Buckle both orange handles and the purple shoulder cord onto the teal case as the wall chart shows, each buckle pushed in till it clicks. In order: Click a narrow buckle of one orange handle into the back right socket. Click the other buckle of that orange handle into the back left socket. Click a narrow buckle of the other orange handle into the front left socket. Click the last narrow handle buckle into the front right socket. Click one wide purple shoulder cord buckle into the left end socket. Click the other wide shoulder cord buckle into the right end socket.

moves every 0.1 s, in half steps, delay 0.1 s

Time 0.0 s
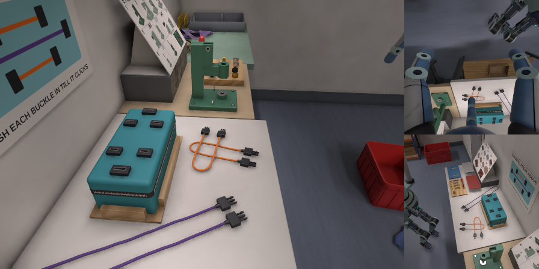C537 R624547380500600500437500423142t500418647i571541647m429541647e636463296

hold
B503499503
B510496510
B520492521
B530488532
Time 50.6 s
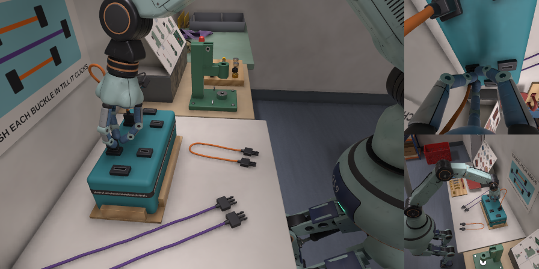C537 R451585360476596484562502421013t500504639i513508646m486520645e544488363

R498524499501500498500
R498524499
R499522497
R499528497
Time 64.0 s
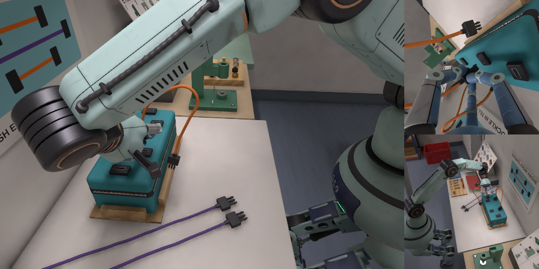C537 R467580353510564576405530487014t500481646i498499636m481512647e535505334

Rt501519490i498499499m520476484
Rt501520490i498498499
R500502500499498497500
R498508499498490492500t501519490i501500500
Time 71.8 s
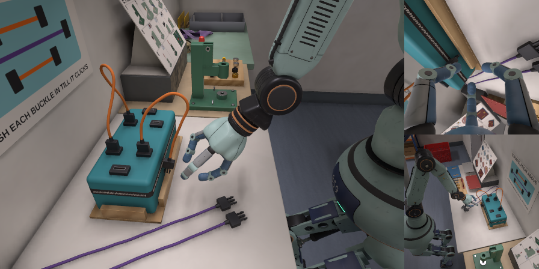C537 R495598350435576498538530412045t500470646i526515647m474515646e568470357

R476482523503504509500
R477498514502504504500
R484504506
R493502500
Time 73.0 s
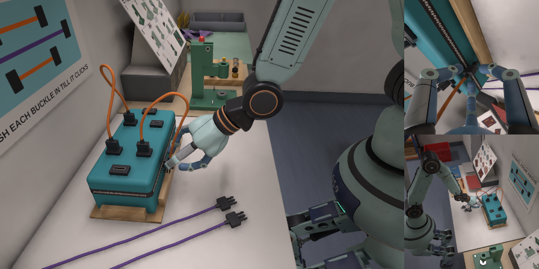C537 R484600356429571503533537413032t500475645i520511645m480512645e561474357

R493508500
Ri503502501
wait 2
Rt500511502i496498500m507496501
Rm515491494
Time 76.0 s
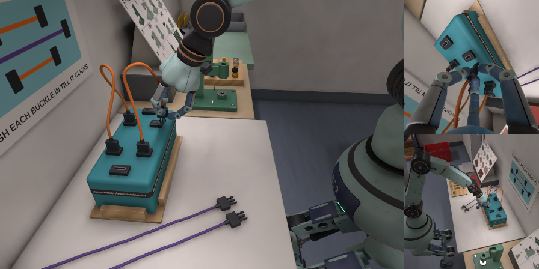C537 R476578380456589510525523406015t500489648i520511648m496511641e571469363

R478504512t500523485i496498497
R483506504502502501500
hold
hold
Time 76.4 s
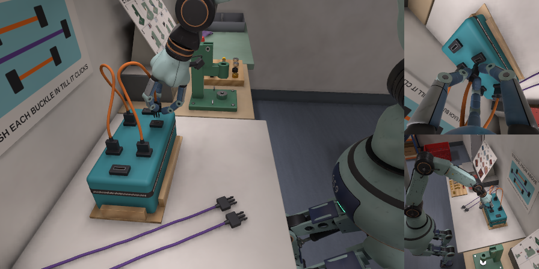C537 R472577384458590512522523405015t500492647i521512648m497514640e568471364

hold
R498506503491512496500
R494510506481526493500
R493512507479532492500
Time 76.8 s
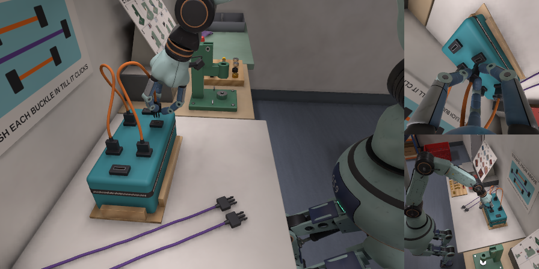C537 R471578384459590512519521404015t500493646i521512648m497515640e567471364

R494510506481530493500
R495506504487518494500
R499502502
hold
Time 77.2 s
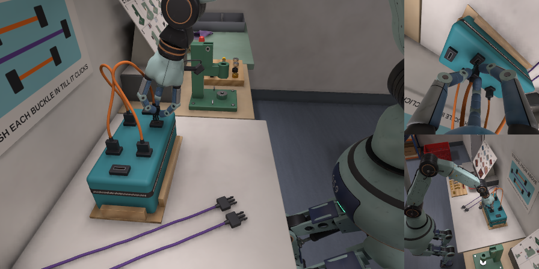C537 R470580385466594507500508400015t500493646i521512648m497515640e563474366

hold
R502506501
R502510501499500502500
R501512503
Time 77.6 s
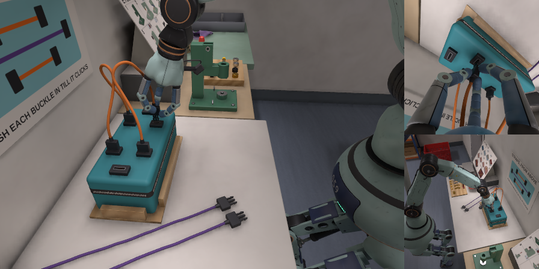C537 R470580385466594507500507400015t500493646i521512648m497515640e563474366

R499512502
hold
hold
hold
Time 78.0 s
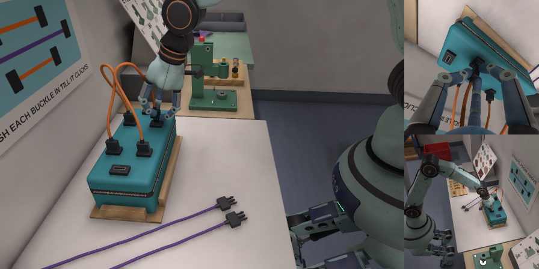C537 R470583385465594506500507400015t500493646i521512648m497515640e562474366

R500502500499500497500
R500506500500500496500
R498510499500500493500
R498512499498500489500
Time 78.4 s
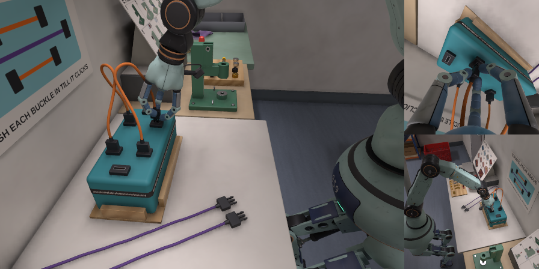C537 R470583385467594506500507400015t500493646i521512648m497515640e561475366

R500514500499500487500
R500512500500500486500t500501499i498499498
R500514500499500487500i498498498
R502516501t500503498i497498497
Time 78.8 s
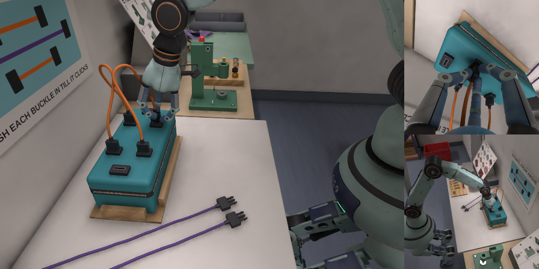C537 R470585385475597506501506400015t500493646i520512647m497514640e557477367

R501518503t500508496
R502522504t500512495i497501499
R501522503t500515494i498503501
R500518504
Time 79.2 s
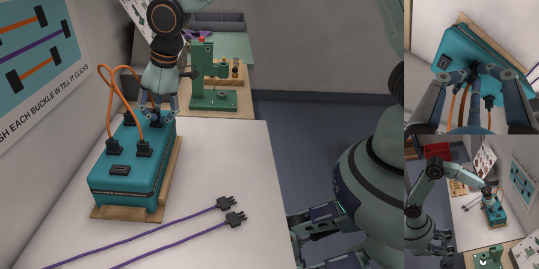C537 R470587385477597505501506400013t500490647i519510645m498512639e556479367

R500522504
R501524503t500504497i502500502
R501526503t500506496i503499503
R497502501500500500500t500508494i504498503
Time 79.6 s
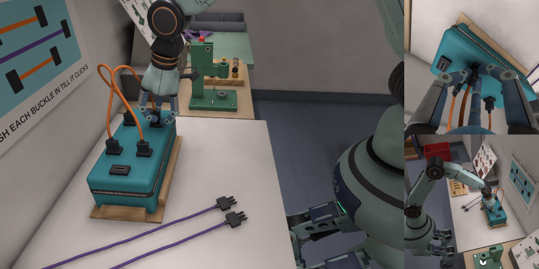C537 R470587385477597505501506400013t500492647i518512645m498514639e555479367

Rt500512493
R500504504500500500500t500515491i507501503
R500504504t500519490i507502503
hold
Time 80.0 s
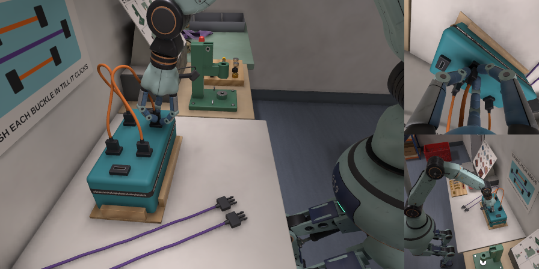C537 R470587385477597505501505400013t500490647i519510646m498512639e556479367

hold
R501504503501500498500t500503499i502501500
Rt500506498i510505500
Rt500508496i508504498
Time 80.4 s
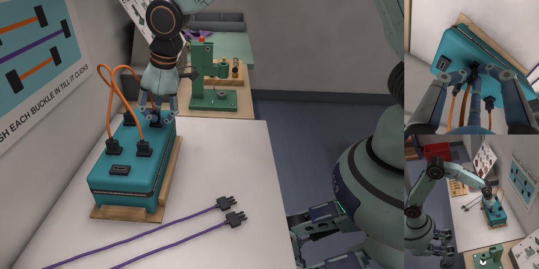C537 R470587385478597505501506400014t500490647i519511646m498513639e555479367

Rt500513494i507505498
Rt500516491i510506499
Rt500519489i509505501
Rt500520488i506504502
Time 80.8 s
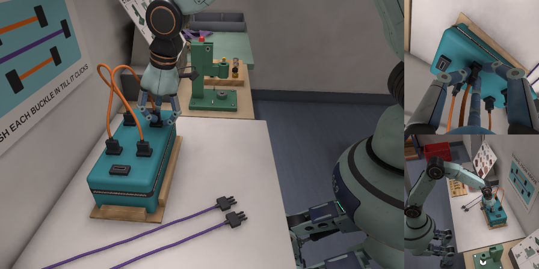C537 R470587385478597505501506400022t500491647i529517645m498513639e555479367

R501504503
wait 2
R502506501
R502510501
R501512503
R499516502
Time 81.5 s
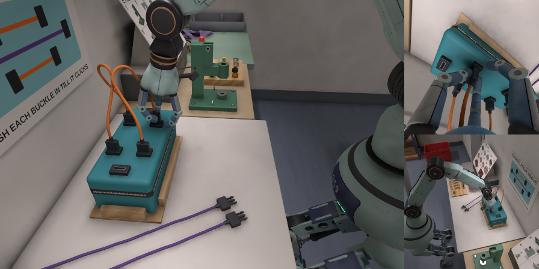C537 R470587385477597506500506400025t500492646i534520646m499514639e555479367

R500520500
R502522501
R500522500
R500524500t500501500i500499501
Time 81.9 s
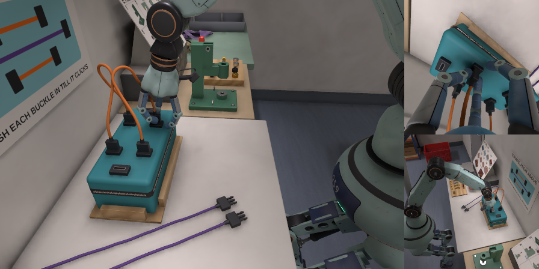C537 R470588385477597506500506400024t500493646i533519646m499515638e555479367

R500524500
R500524500t500503499i501499502
Rt500506498i502500503
Rt500509497i501501503
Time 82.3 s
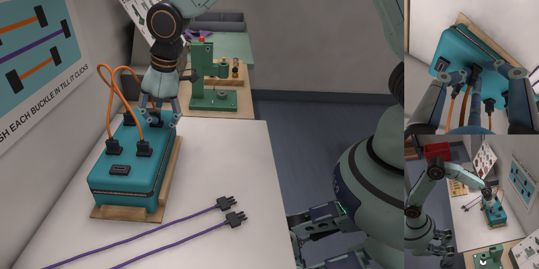C537 R470589385478597506501506400024t500491647i533518646m499513638e554480367

R498502503t500512496i502502503
hold
Rt500504498i501502499
Rt500506495i502502497
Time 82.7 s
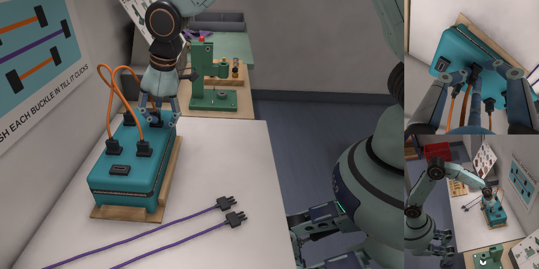C537 R470588385479598505501506400024t500491648i532518648m499513639e555479367

Rt500508493i505504497
Rt500511491i502502498
R500502504t500514490i500500501
R500500504t500517490
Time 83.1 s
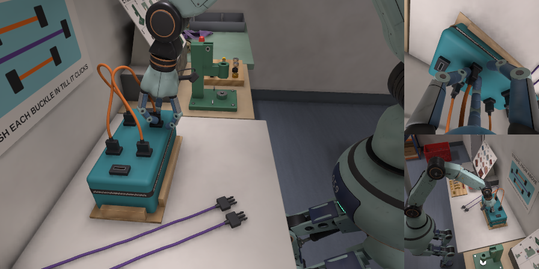C537 R470588385478597505501506400026t500490645i535521645m500513638e555479367

R500498504
Rt500504501i498498501
Rt500507501i498497501
Rt500510500i497496501
Rt500513497i499498500
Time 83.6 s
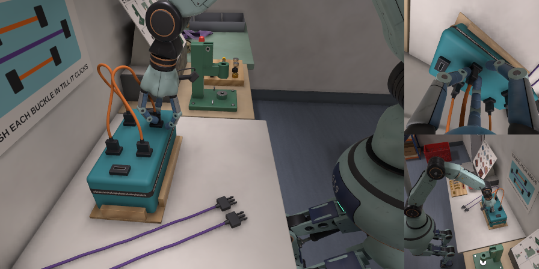C537 R470588385478597505501506400024t500490648i533518647m499513639e555479367

Rt500489498i492496499m475503508
R499500502t500470496i499501499m462508508
R501498503t500467494m457509507
R506494502t500478497m466507501
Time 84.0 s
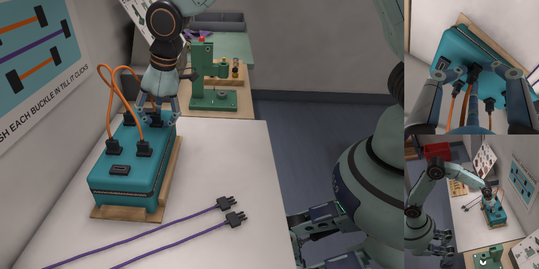C537 R470588385478597506501506400043t500474647i529516647m476517647e555479367

R516490494t500495500m482504499
R531486484499500497500t500503502m493501499
R549490472499496494500m510498500
R565500454497492491500t500502501m515496500
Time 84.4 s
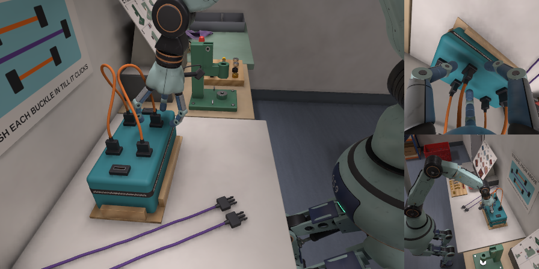C537 R475586383479598505501506400068t500463646i531518647m452522646e558477366

R573514435494488487500m515496500
R571524422495482482500
R568530416496476476500
R563532417496470469500
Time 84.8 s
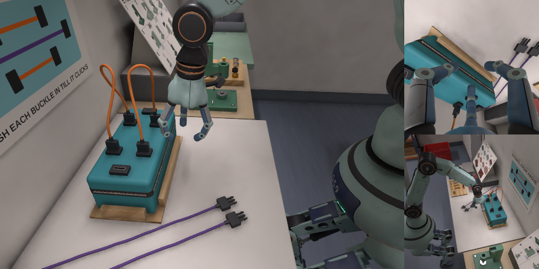C537 R491589369489599501513502401057t500464647i531518647m468518646e565472362

R551534424498464463500m501500500
R529528443501458458500
R514526456502456452500
R505530463502456452500
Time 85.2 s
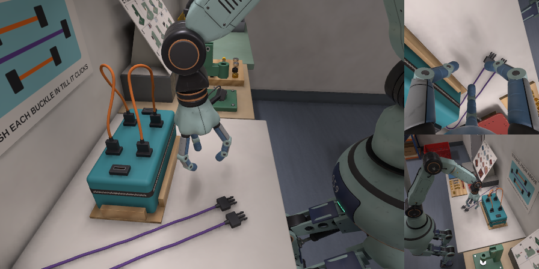C537 R501595354517598502540495408056t500464647i531518647m469518646e558476358

R507532464502458452500
R513532458502458452500
R516530456503462454500
R516524460504468460500
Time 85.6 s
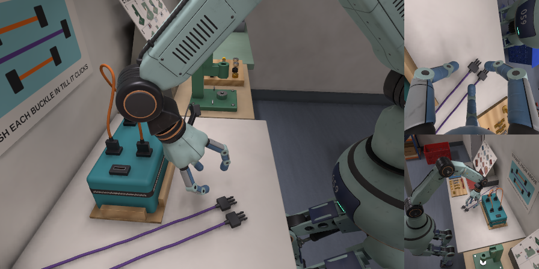C537 R504602346549586516562478425056t500464647i531518647m469518646e542491350

R512526470503474469500
R506536483504484479500
R503542492501494487500
R498538499500500493500
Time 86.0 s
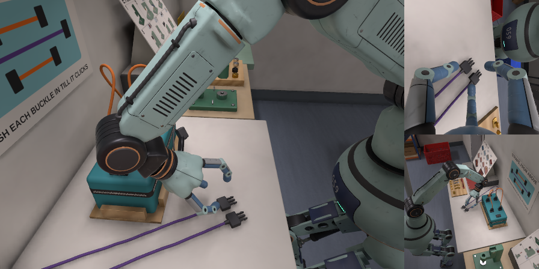C537 R507608341562574527568467435056t500464647i531518647m469518646e533505342

R499526502
R500512500501500498500
hold
hold
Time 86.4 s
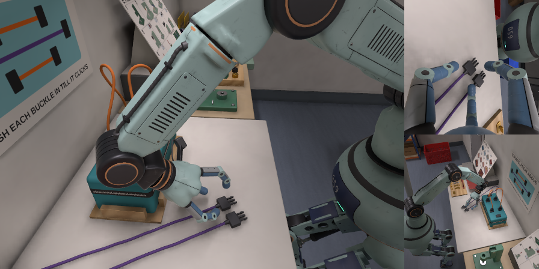C537 R507613341564571527567465434056t500464647i531518647m469518646e530511341

hold
R503510502
R508520503
R511520502
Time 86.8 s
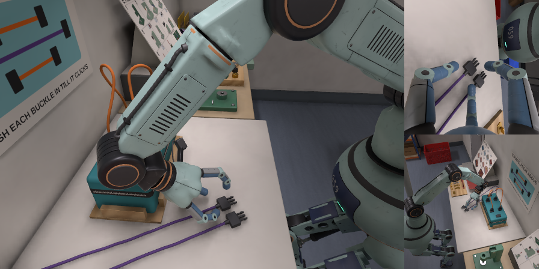C537 R507614341564572527567465434056t500464647i531518647m469518646e530511341

R510516499
R509510489
R511504483
R510500480
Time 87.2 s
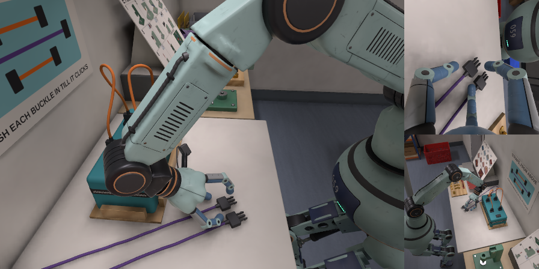C537 R510617340564572528567465434056t500464647i531518647m469518646e529512341

R509500482
R502500494
R496500507
R493500519
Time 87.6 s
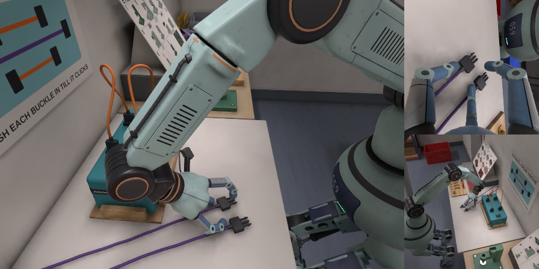C537 R511617337564572528567465434056t500464647i531518647m469518646e530512339

R494500525
R495500518
hold
hold
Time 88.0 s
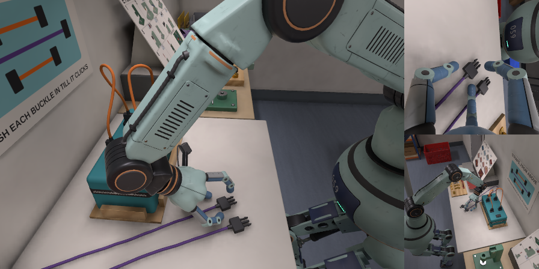C537 R509617341564572527567465434056t500464647i531518647m469518646e529512341

hold
R508500503500498500500t500503499i497498499m503498499
R517502504t500510497i487493496m513493496
R518502505t500504499i495497499m505497499
R514500504t500511497i486492495m514492495
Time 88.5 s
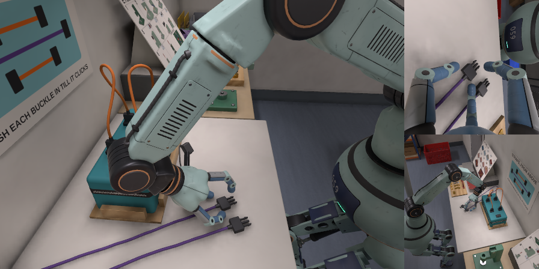C537 R511617342564572528567465435049t500467646i528516646m472516645e530511341

R509502504t500496502i505503502m495503502
R503506502
Rt500493502m491504503
hold
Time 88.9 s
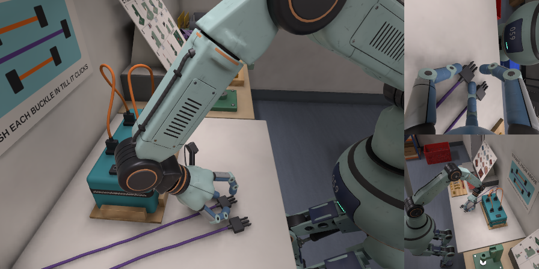C537 R513618342564572528568465435042t500470646i524514645m475515645e530510342

Rm498501501
Rt500495502
Rt500502501i496497500m504497500
Rt500509501i490494500m510494500
Rt500510500
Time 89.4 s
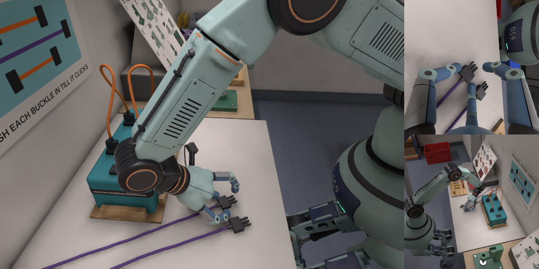C537 R513618342564572528568465435045t500470646i527515646m474516647e530510342

Rt500505499i494497498m507496498
R503496499t500511494i486492492m516489491
R501488498t500511494m516488490
R498478499t500514495i489493495m515487492
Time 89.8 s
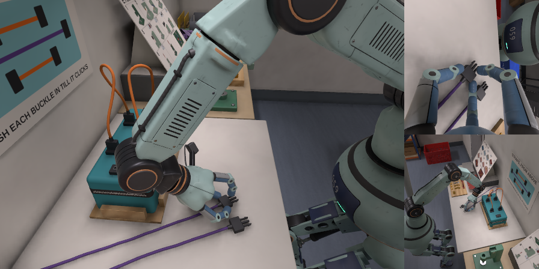C537 R513617342564572528567465435027t500475646i514508642m481515646e530509342

R498470499i495497499m511485494
R500466500m509484494
R500476500t500514494m508483494
hold
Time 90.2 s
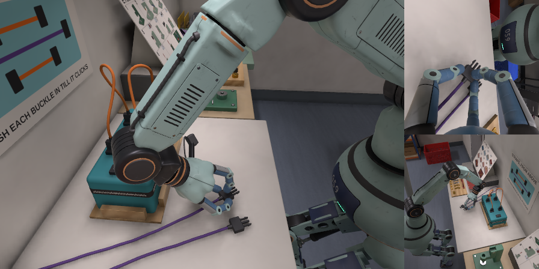C537 R513611342564572528568465435021t500476646i507504640m483516645e533506342

hold
Rm508482493
R500496500
R499478494500498504500
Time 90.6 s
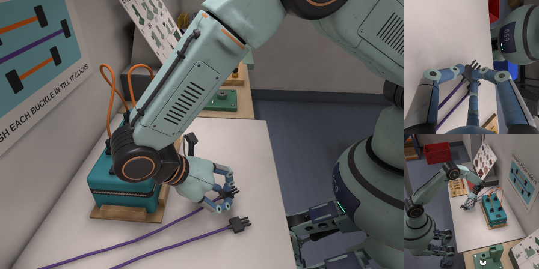C537 R513610342564572528567465435021t500476646i506504640m483516645e533505342

R498456489501498510500m509481493
R492440483506502516500
R485434479515508521500
R475432477527516529500
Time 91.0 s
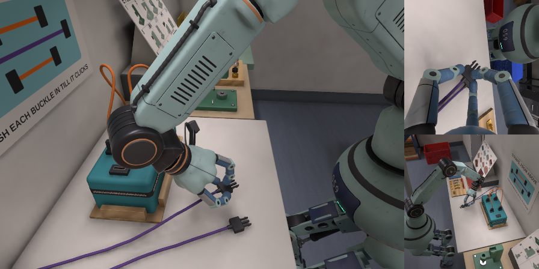C537 R512600340557576530570474433021t500476646i506504640m481515646e538498342

R465436477536522533500t501515493i499499499m512480491
R459450483539530535500t501518492i495498497m515478489
R455466488540534538500t501521490i492496495m518476486
R454476494540536538500t501523488i491495493m521475483
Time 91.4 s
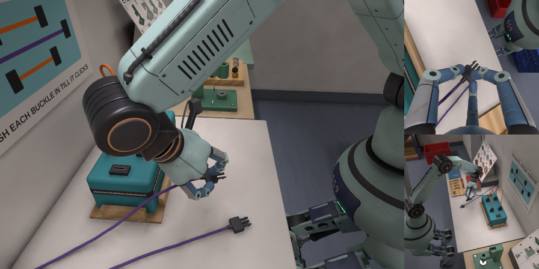C537 R504588335544580541558510419019t500476646i504502638m481515646e544492339

R452482498539538539500t501526486i491495493m524473480
R452486500536538540500t501528484i492495493m527472477
R454486501536538540500i496497497m525471478
R455486500535540542500t501525487i501501502m521471482
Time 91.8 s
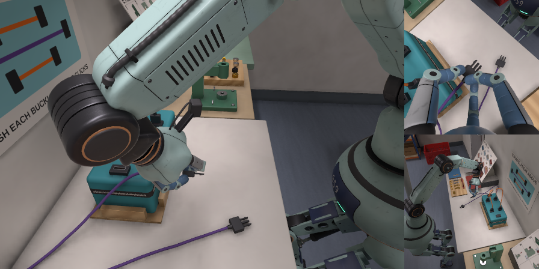C537 R491584335533578554520550416019t500478645i493496630m485518645e541496334

R455486500533538545500t501520490i506504506m514470485
R455484500530536545500t501522489i504502504m516469484
R453482499529538547500t501519491i505502503m512470487
R453482499528536549500t501519491i504504503m509471488
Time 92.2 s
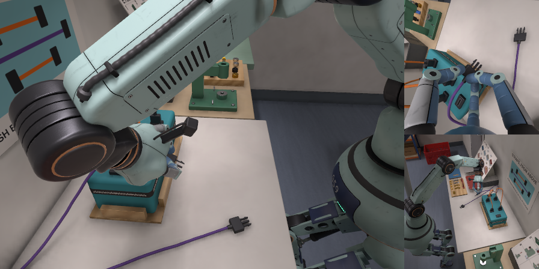C537 R482581335525574562481567428016t500477646i497499634m485517645e539500331

R455484500525536549500t501519491i504502502
R456486498524536551500t501523488i499500499m513471486
R455490500523536553500t501523489i500499500m514473487
R457492501521536552500t501520490i501500501m513475488
